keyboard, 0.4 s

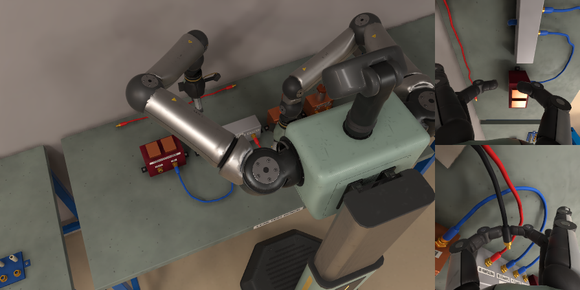R 189 1315 819, -7 99 -14, -24 -15 -96, 8, tips 0 -16 128, 23 89 140, 0 10 130, -23 78 145. L -123 1150 916, -3 100 -1, 30 0 -95, 30, tips 0 25 129, 23 -103 129, 0 -23 131, -23 -103 129. Base. Camera 1372, -3 84 54, 100 4 0

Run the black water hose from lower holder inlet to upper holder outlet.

R> d5 r4 w14 e8 x8
